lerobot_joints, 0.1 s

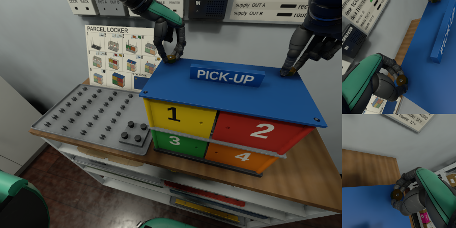R joints 146 37 -122 109 88 -85 100, 514 -162 290, 1 1 -100, 80 -59 0, 20, tips 15 29 124, 24 63 125, 6 64 125, -10 42 56, -22 42 51. L joints 135 54 -111 106 107 -57 9, 519 136 290, 0 0 -100, -75 66 0, 19, tips 18 -29 124, 23 -65 125, 5 -62 125, -10 -42 56, -22 -42 51. Torso joints 229. Base. Head 15 40. Camera 143 24 479, 64 20 -74, 26 -96 -4
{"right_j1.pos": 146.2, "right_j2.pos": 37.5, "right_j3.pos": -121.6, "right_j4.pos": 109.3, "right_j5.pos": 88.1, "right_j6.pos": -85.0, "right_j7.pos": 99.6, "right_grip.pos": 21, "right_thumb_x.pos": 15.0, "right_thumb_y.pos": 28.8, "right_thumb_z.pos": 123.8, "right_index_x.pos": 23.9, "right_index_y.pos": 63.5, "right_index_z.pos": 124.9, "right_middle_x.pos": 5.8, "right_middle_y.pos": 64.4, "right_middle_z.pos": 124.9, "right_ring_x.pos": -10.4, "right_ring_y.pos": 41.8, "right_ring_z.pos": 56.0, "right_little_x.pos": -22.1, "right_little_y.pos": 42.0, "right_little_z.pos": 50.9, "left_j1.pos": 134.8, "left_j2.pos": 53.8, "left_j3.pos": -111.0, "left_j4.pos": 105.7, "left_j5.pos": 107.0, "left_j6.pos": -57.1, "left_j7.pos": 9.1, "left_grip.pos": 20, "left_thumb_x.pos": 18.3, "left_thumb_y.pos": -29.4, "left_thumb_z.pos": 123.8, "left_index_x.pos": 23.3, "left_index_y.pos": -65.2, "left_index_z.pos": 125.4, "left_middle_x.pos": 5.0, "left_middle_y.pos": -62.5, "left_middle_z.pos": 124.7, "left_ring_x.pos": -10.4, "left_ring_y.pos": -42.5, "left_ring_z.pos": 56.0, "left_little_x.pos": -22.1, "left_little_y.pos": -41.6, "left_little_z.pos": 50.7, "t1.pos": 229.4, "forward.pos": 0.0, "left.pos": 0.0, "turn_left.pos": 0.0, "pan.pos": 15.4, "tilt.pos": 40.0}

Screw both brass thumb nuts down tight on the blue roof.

{"right_j1.pos": 144.2, "right_j2.pos": 26.8, "right_j3.pos": -122.8, "right_j4.pos": 98.2, "right_j5.pos": 97.4, "right_j6.pos": -97.6, "right_j7.pos": 120.4, "right_grip.pos": 5, "right_thumb_x.pos": 18.4, "right_thumb_y.pos": 58.6, "right_thumb_z.pos": 111.7, "right_index_x.pos": 21.5, "right_index_y.pos": 49.3, "right_index_z.pos": 120.0, "right_middle_x.pos": 5.4, "right_middle_y.pos": 48.8, "right_middle_z.pos": 117.8, "right_ring_x.pos": -10.7, "right_ring_y.pos": 42.1, "right_ring_z.pos": 55.9, "right_little_x.pos": -21.7, "right_little_y.pos": 42.0, "right_little_z.pos": 50.7, "left_j1.pos": 126.5, "left_j2.pos": 51.8, "left_j3.pos": -104.1, "left_j4.pos": 95.3, "left_j5.pos": 124.4, "left_j6.pos": -63.8, "left_j7.pos": -28.1, "left_grip.pos": 4, "left_thumb_x.pos": 16.9, "left_thumb_y.pos": -60.3, "left_thumb_z.pos": 111.8, "left_index_x.pos": 20.9, "left_index_y.pos": -47.5, "left_index_z.pos": 119.2, "left_middle_x.pos": 5.5, "left_middle_y.pos": -48.5, "left_middle_z.pos": 118.6, "left_ring_x.pos": -10.6, "left_ring_y.pos": -42.7, "left_ring_z.pos": 55.8, "left_little_x.pos": -21.4, "left_little_y.pos": -41.7, "left_little_z.pos": 51.4, "t1.pos": 229.4, "forward.pos": 0.0, "left.pos": 0.0, "turn_left.pos": 0.0, "pan.pos": 15.4, "tilt.pos": 40.0}
